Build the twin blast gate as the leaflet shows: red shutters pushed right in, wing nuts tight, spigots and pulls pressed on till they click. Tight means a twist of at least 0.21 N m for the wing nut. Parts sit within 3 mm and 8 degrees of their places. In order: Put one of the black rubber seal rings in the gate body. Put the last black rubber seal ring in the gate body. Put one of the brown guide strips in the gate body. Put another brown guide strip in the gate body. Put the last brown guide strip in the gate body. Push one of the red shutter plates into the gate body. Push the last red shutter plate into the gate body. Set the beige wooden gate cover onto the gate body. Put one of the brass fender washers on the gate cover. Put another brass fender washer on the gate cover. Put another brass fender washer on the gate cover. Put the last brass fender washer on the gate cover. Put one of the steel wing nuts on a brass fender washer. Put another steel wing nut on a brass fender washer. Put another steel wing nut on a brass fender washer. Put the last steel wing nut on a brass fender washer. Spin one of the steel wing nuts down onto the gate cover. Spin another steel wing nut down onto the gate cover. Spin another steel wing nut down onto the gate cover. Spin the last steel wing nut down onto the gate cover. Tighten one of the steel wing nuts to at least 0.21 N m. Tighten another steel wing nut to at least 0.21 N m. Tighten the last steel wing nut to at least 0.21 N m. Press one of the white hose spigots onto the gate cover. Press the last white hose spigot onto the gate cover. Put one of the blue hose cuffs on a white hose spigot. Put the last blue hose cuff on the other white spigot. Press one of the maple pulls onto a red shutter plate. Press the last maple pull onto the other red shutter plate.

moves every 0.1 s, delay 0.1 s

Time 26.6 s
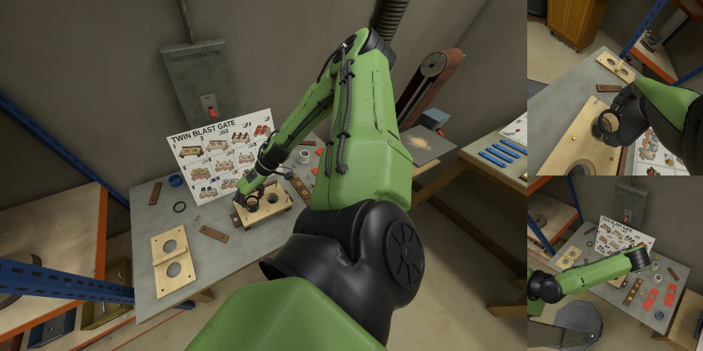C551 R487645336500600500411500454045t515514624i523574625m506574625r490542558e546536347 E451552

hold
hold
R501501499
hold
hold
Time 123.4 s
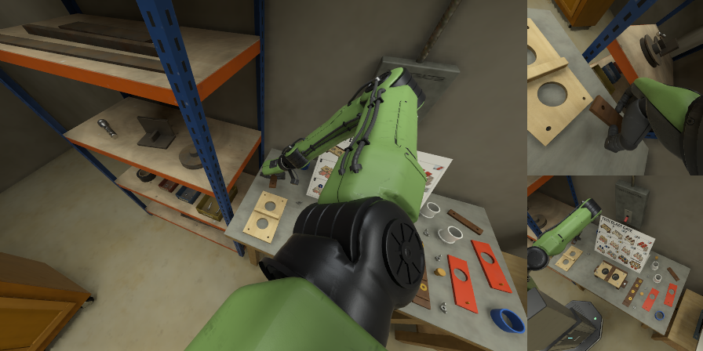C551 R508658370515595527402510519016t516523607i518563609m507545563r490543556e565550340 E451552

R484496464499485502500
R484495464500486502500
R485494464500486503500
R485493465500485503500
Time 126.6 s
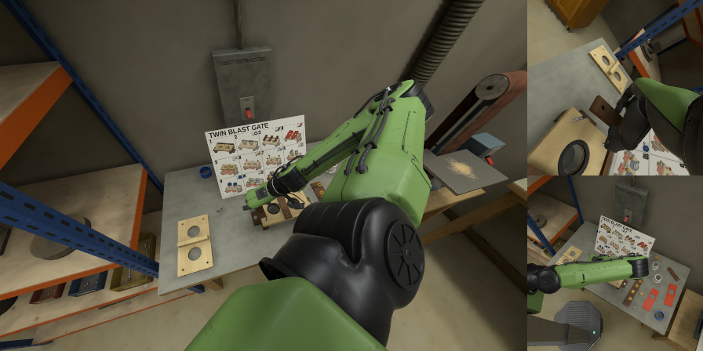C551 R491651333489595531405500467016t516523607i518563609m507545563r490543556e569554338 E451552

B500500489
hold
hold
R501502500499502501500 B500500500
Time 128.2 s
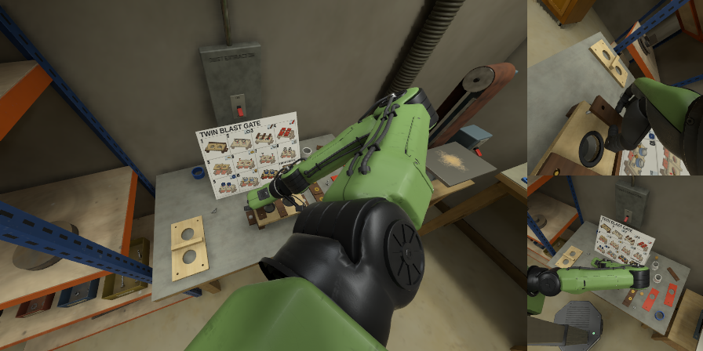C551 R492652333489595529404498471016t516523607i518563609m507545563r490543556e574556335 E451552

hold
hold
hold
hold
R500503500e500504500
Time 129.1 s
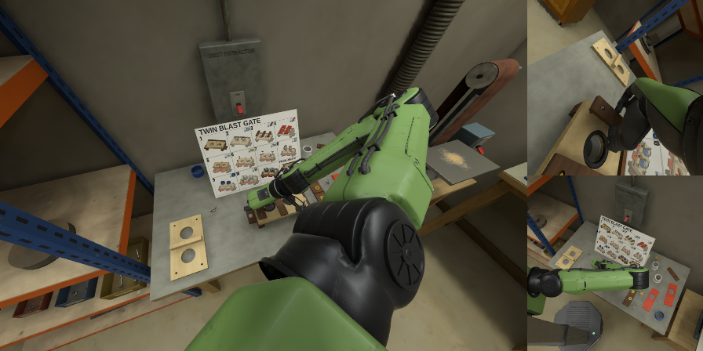C551 R492652333489595529404498471016t516523607i518563609m507545563r490543556e574556335 E451552

hold
hold
R500500500
hold
R500504500e501505499
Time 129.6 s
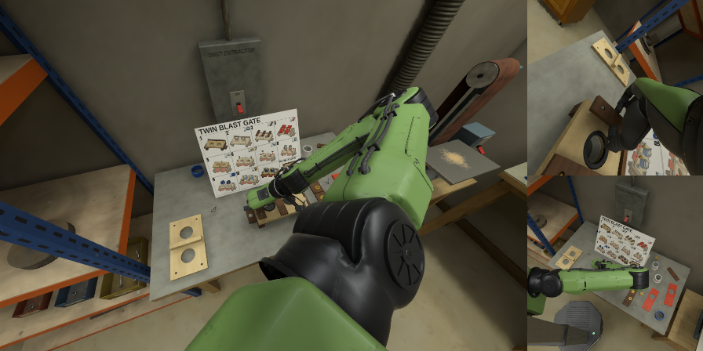C551 R492652333489595529404498471016t516523607i518563609m507545563r490543556e573556335 E451552

R500511500e501511499
R500515500e500516500
R499514500e500514500
R499508500t501502498
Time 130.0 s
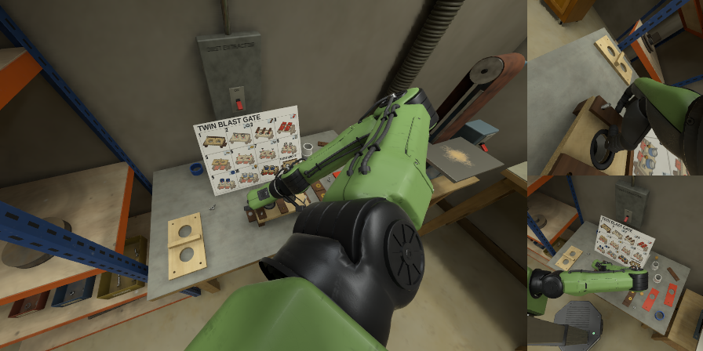C551 R492652333489595529404498471016t516523607i518563609m507545563r490543556e574556335 E451552

hold
hold
Rt500502499i501494498
Rt500501499i500498499
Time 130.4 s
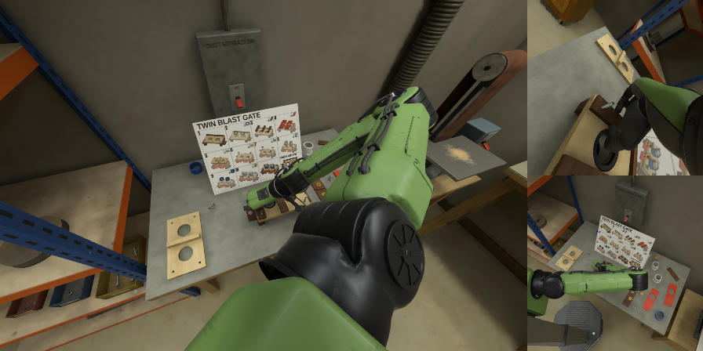C551 R492652333489595529404498471016t516522607i518562608m507545563r490543556e573556335 E451552

Rt500499500i500501500
Rt500498500i500502500
Rt499496500i500503500
Rt498496500i500504500
Rt498492503i498513499m500499505r500498504
Rt500496501i498511499m500498507r500497506
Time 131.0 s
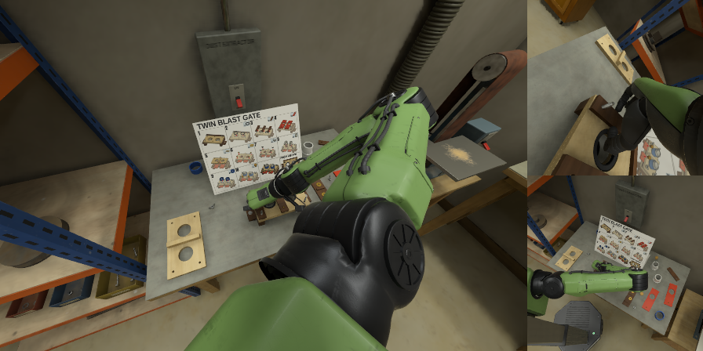C551 R492652333489595529404498471022t516519607i518566609m507545563r490543556e573556335 E451552

Rt501500499m500498507r500497507
Rm500500506r500499506
Rm500501505r500500504
hold
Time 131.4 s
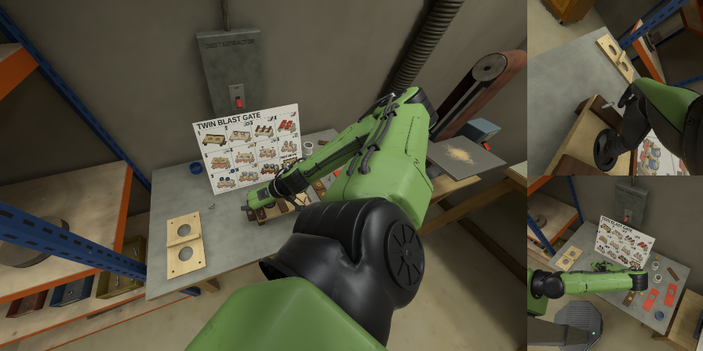C551 R492652333489595529404498471029t516516607i516577608m507543571r490540563e573556335 E451552

Rt500501500r500500501
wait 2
R500499499
R500496499e501497499
R500490500e501490499
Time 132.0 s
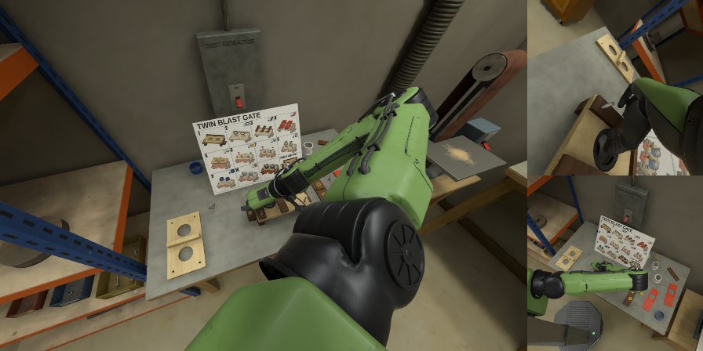C551 R492652333489595529404498471028t516518607i516577608m507544574r490540566e573556335 E451552

R500482500e500483500
R500476500e499477501
R501471500e497474502
R501472500e498475502
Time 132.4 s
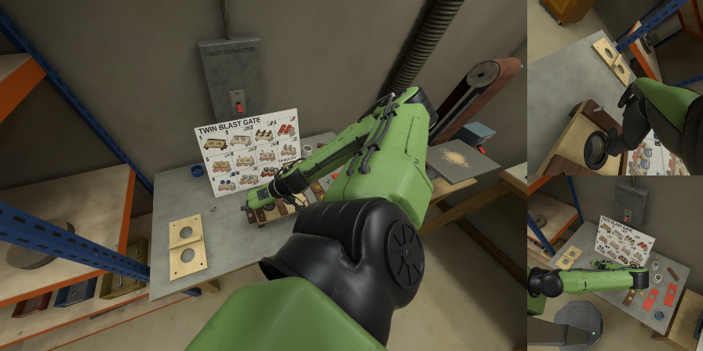C551 R492652333489595529404498471028t516518607i516577608m507544574r490540566e573556335 E451552

R502474500e499477501
R503474500e500478500
R503474500e500477500
R503475500e500478500
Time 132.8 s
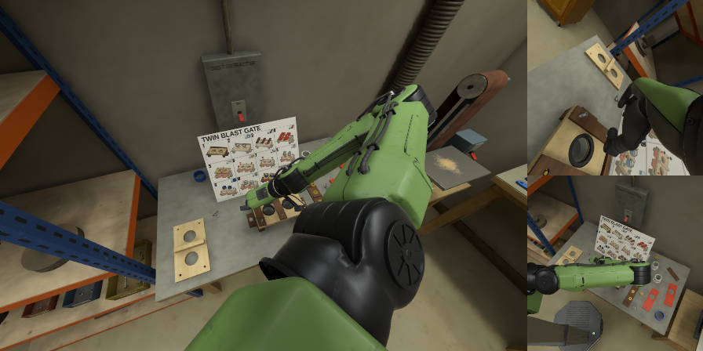C551 R492651333489595530404498471028t516518607i516577608m507544574r490540566e573556336 E451552

R502477500e501479499
R502481500e504482497
R502489500e503490497
hold
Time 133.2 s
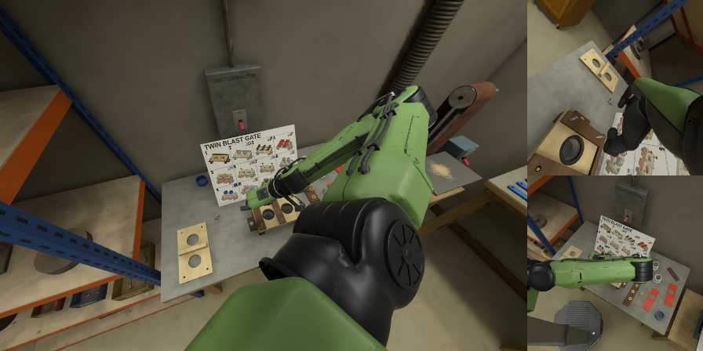C551 R492652333489595529404498471028t516518607i516577608m507544574r490540566e573556335 E451552

hold
hold
hold
hold
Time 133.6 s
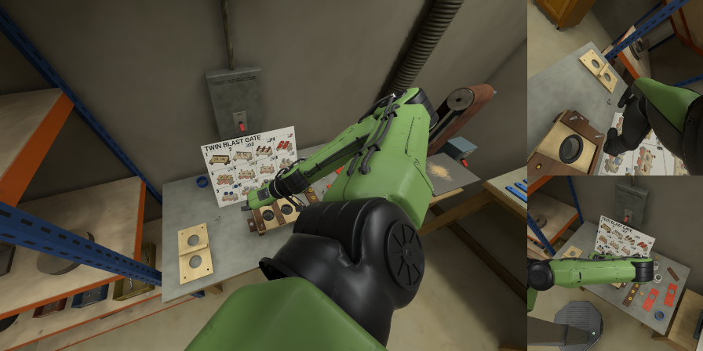C551 R492652333489595529404498471028t516518607i516577608m507544574r490540566e574557335 E451552

B500500502
R500500500 B499500508
B498500518
B498500527
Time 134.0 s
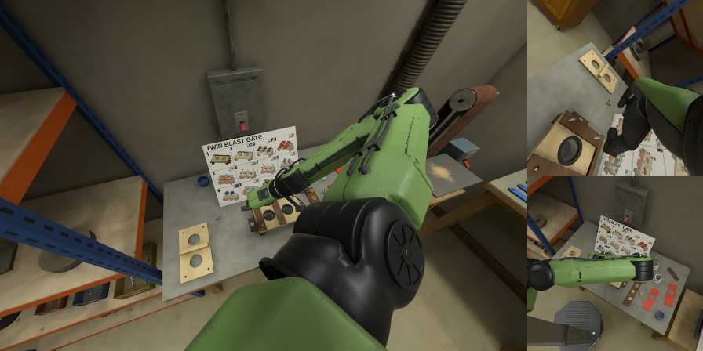C551 R492652333489595529404498471028t516518607i516577608m507544574r490540566e574557335 E451552

B497500535
B496500543
R499499500 B495500550
B495500557
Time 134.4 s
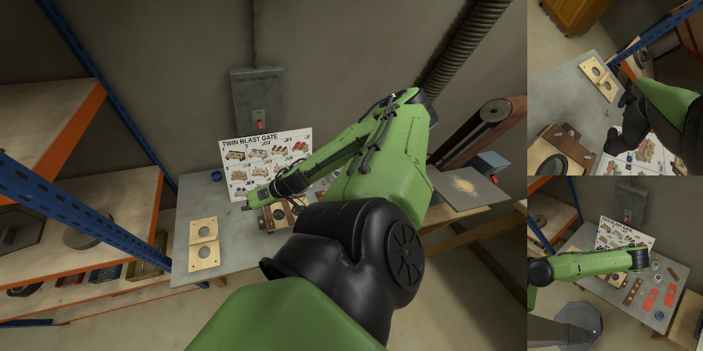C551 R492652333489595529404498471028t516518607i516577608m507544574r490540566e576557334 E451552

B495500563
B494500569
B493500573
B493499578
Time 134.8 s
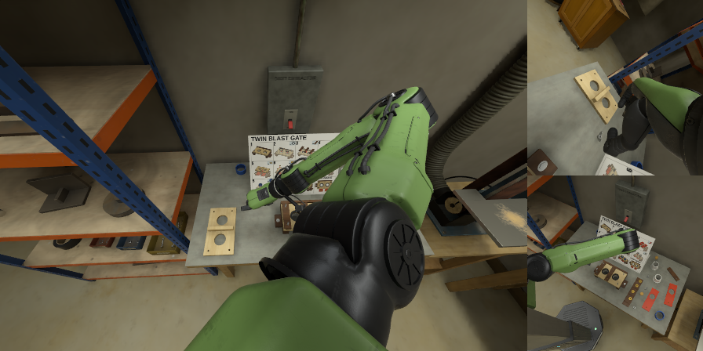C551 R492652333489595529404498471028t516518607i516577608m507544574r490540566e576556333 E451552

B493499581
B493499582
B493499583
B493499584
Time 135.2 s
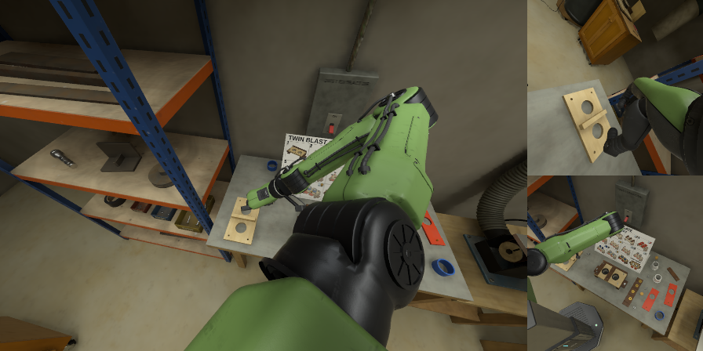C551 R492652333489595529404498471028t516518607i516577608m507544574r490540566e577556333 E451552

B492499583
B492499581
B493499579
B494499575
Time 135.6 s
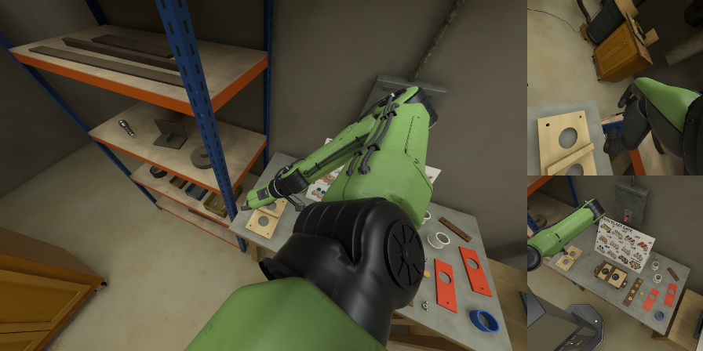C551 R492652333489595529404498471028t516518607i516577608m507544574r490540566e573556335 E451552

B494499571
B494499565
B495499560
B495500553
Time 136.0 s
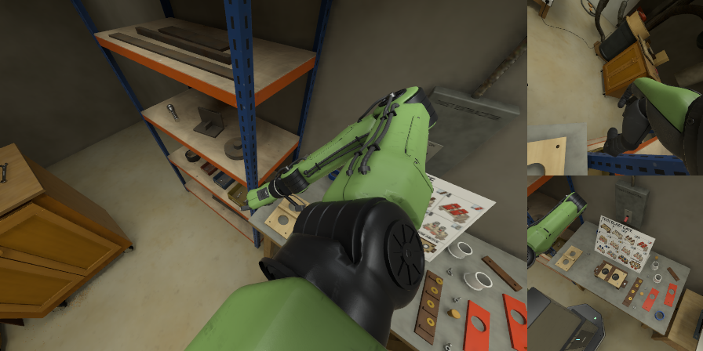C551 R492652333489595529404498471028t516518607i516577608m507544574r490540566e576556334 E451552

B496500546
B497500539
B498500531
B498500522
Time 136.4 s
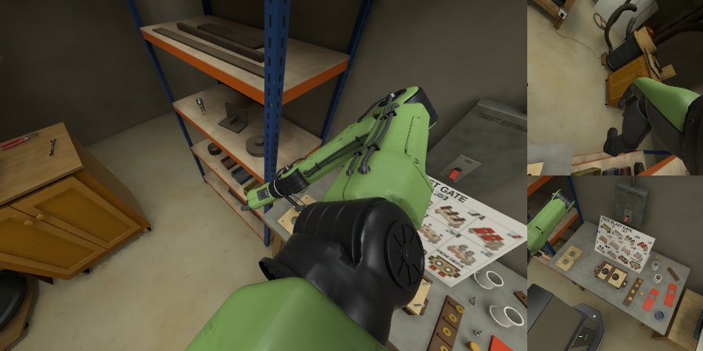C551 R492652333489595529404498471028t516518607i516577608m507544574r490540566e575556334 E451552

B499500514
R501500499 B498500506
B493500501
B482500499
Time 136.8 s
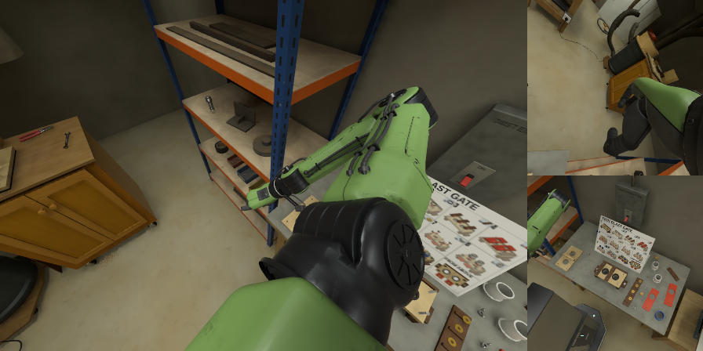C551 R492652333489595529404498471028t516518607i516577608m507544574r490540566e574556335 E451552

B469500499
B458500498
B448500498
R502499498 B441500498
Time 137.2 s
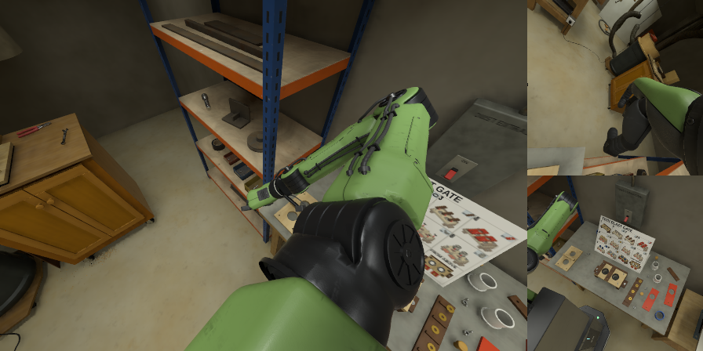C551 R493652332489595529404498471028t516518607i516577608m507544574r490540566e574556334 E451552

B437500499
B434500499
B434500499
B437500499
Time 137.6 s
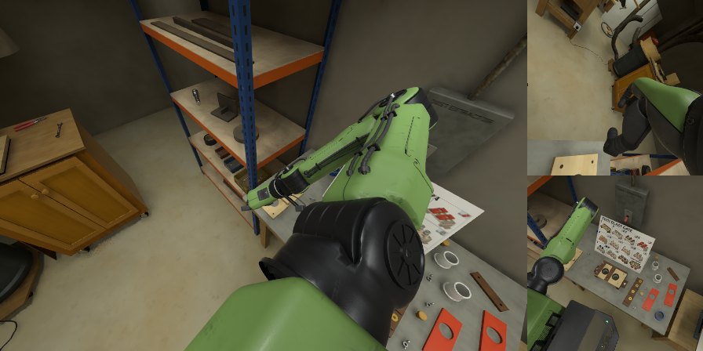C551 R492652333489595529404498471028t516518607i516577608m507544574r490540566e571557337 E451552

B443500500
B450500500
B460500500
B471500500
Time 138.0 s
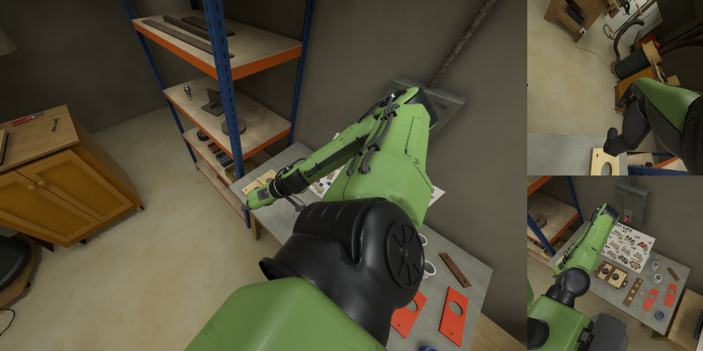C551 R492652333488595530404498471028t516518607i516577608m507544574r490540566e571557337 E451552

B483500500
B494500499
B500500495
B500500487
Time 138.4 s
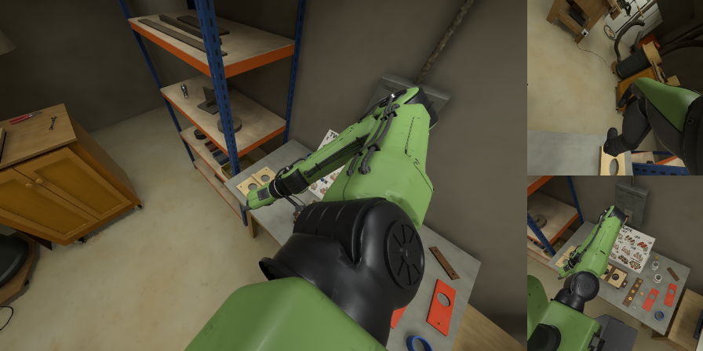C551 R492652333488595530404498471028t516518607i516577608m507544574r490540566e573557335 E451552

B499500478
B499500469
B499500461
B498500454
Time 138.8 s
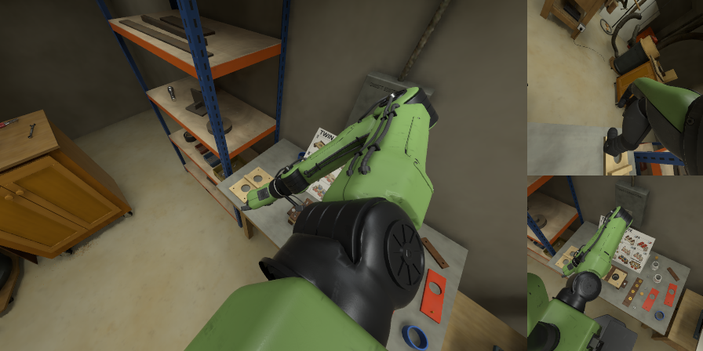C551 R492652333489595529404498471028t516518607i516577608m507544574r490540566e572557336 E451552

B498500447
R500501500 B498500441
B497500435
B496500429
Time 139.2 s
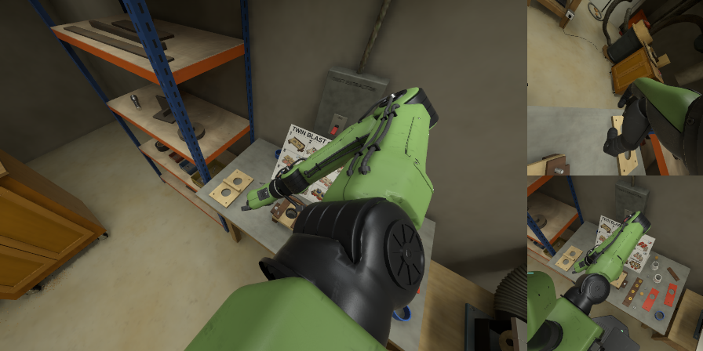C551 R493652333489595529404498471028t516518607i516577608m507544574r490540566e571557336 E451552

B497500425
B497500421
R499500500500501500500 B497500419
B496500417
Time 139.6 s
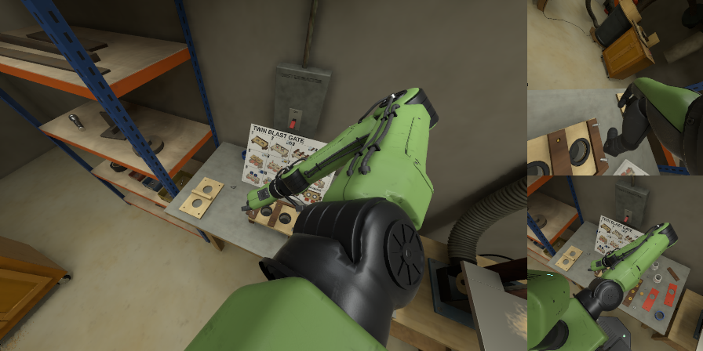C551 R493652333489595529404498471028t516518607i516577608m507544574r490540566e570557337 E451552

B496500416
B496500415
B496500416
B496500417
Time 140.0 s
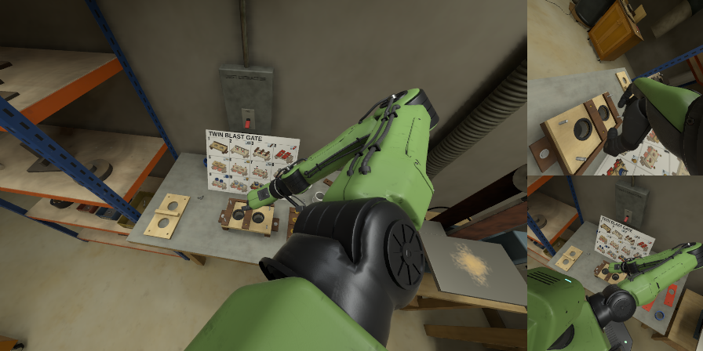C551 R492652333489595529404497472028t516518607i516577608m507544574r490540566e570557337 E451552

B497500420
B497500423
B497500428
B497500432
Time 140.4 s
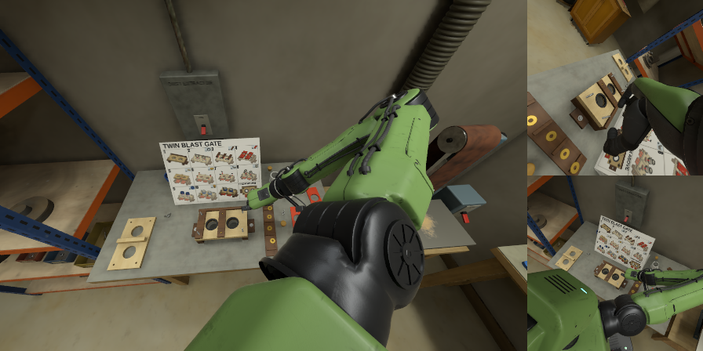C551 R492652333489595529404497472028t516518607i516577608m507544574r490540566e571557336 E451552

B497500438
B497500445
B498500451
B498500459
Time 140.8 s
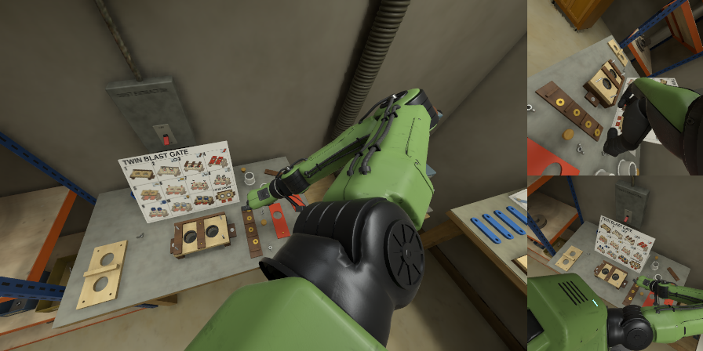C551 R492652333489595529404497472028t516518607i516577608m507544574r490540566e572557336 E451552

B498500466
B499500474
R499499499500499500500 B500500483
B500500492
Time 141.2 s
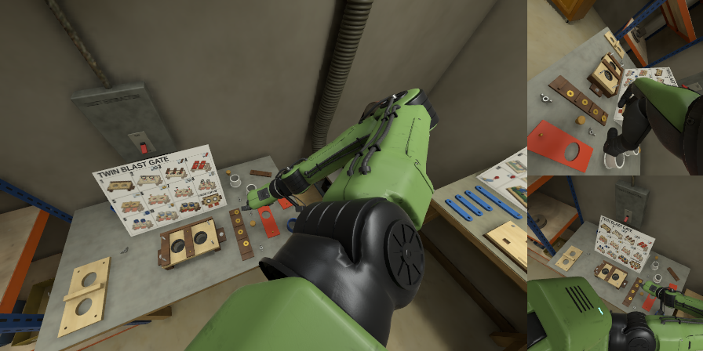C551 R492652333489595529404497471028t516518607i516577608m507544574r490540566e573557335 E451552

hold
hold
hold
hold
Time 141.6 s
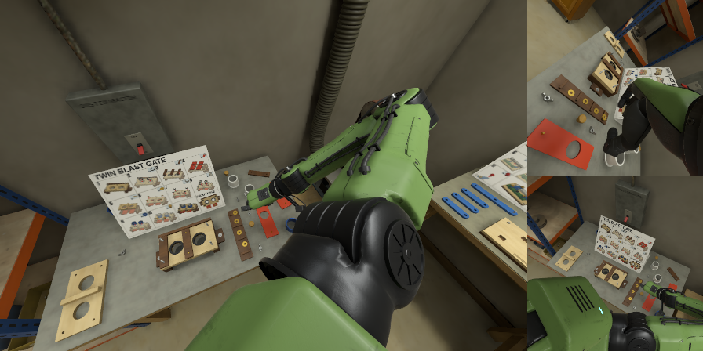C551 R492652333488595529404497471028t516518607i516577608m507544574r490540566e574557335 E451552

R500500507501502500500
R499499516503505501500
R499499525505508502500
R501499531506510502500
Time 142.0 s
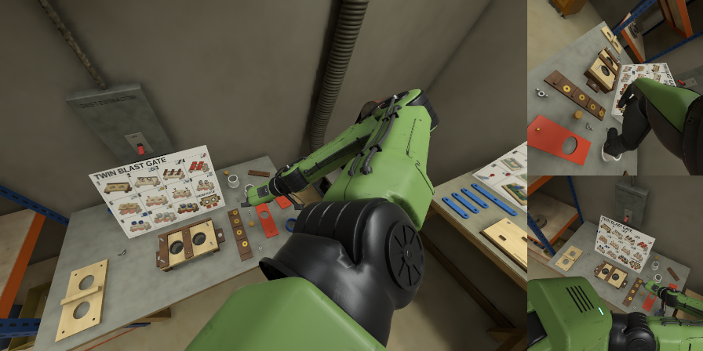C551 R492652337489594532403497475028t516518607i516577608m507544574r490540566e574557334 E451552

R502498536506512502500
R503497539506514503500
R503496539507514503500
R505495539507515503500
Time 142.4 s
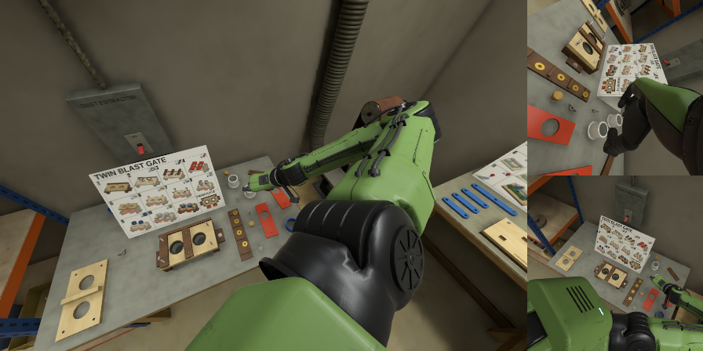C551 R493651354493590542400495493028t516518607i516577608m507544574r490540566e578561331 E451552

R506495539506515503500
R507495539506515504500
R508495536505515504500
R508495534505516504500
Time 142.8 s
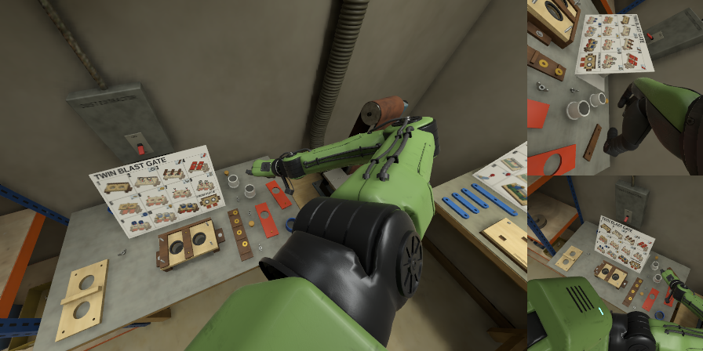C551 R496648371498586550402490515028t516518607i516577608m507544574r490540566e580568328 E451552

R510496534505516504500
R511497534504515505500
R511497532503515505500
R512497530503516505500
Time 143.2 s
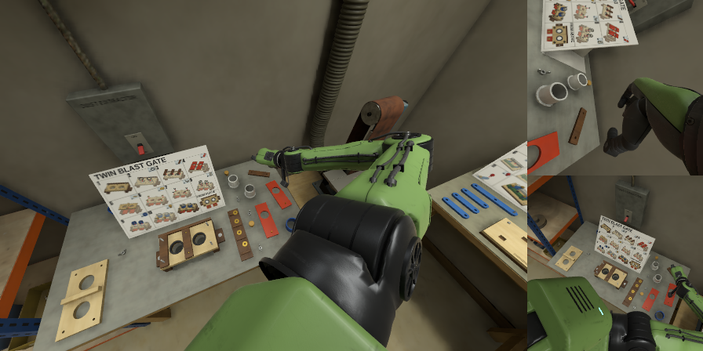C551 R501647385505584555408482536028t516518607i516577608m507544574r490540566e581576324 E451552

R512497528502516505500
R512498525502515505500
R511500523501515505500
R511503522501516505500
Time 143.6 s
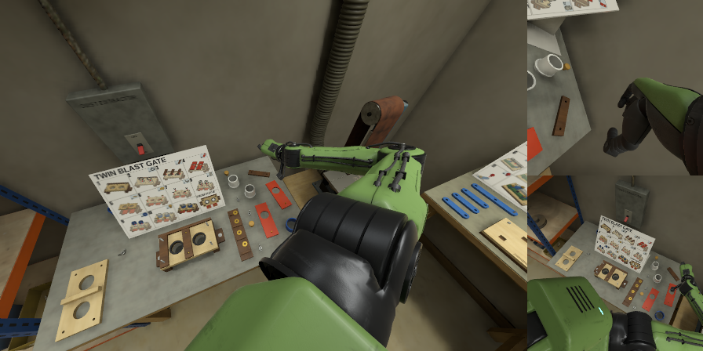C551 R507646397512583554421475555028t516518607i516577608m507544574r490540566e580583322 E451552

R510505521500516506500
R509506518499515506500
R508506516499515506500
R507507516498515506500
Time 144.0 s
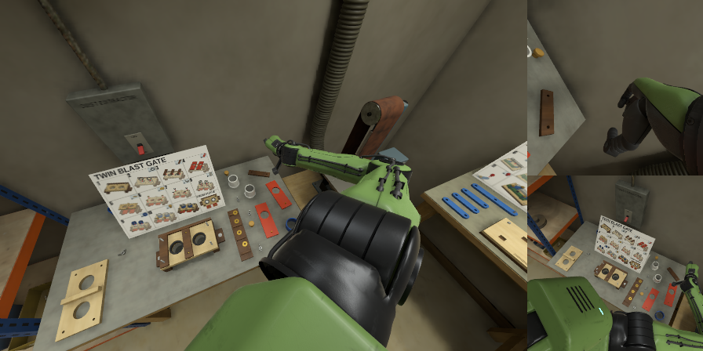C551 R512648405516585550438469572028t516518607i516577608m507544574r490540566e577592319 E451552

R506508514498515506500
R505510512497514506500
R503511510496514507500
R501512509496514507500
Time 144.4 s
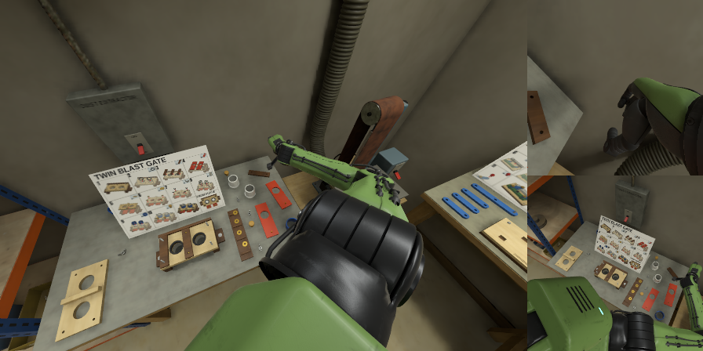C551 R515653410518589542458468585028t516518607i516577608m507544574r490540566e570601318 E451552

R498514507495514507500
R495515505494514507500
R491516503494513507500
R487516501493512507500
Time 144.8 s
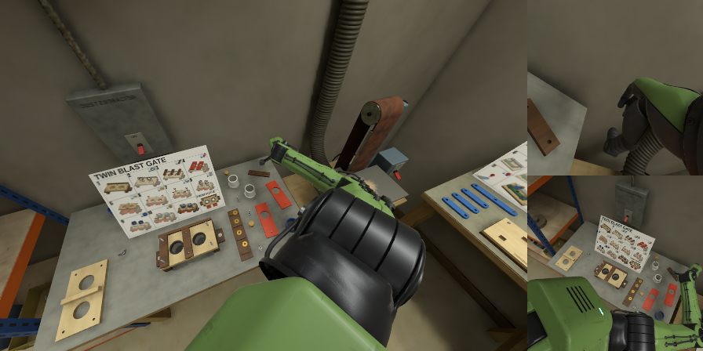C551 R514660412516594531480472594028t516518607i516577608m507544574r490540566e560609318 E451552

R483517498492512507500
R480517496492512507500
R476518494491511508500
R472517492491510507500
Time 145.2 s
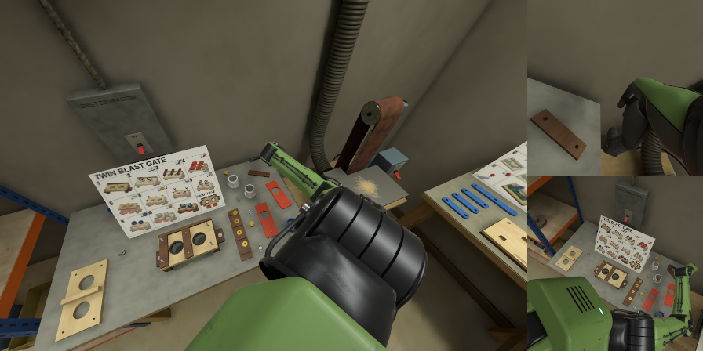C551 R506668410510598518500482598028t516518607i516577608m507544574r490540566e547616318 E451552

R471515491491509507500
R473512491492508506500
R477508492493506504500
R482505494495503503500
